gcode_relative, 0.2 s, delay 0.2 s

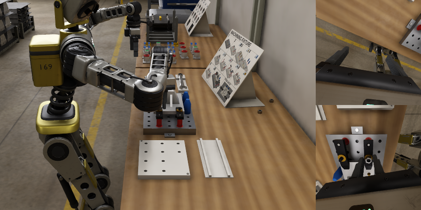R 348 -167 95, 0 0 -100, -100 -3 0, 26. L 322 321 182, 0 0 -100, 0 -100 0, 110. Base. Camera 58 -1453 690, 20 89 -41, 98 -21 2

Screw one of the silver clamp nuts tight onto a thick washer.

T1 G91 G1 X0.1 Y0.1 Z0.2 A0.0 B-0.1 C25.0 S26.1
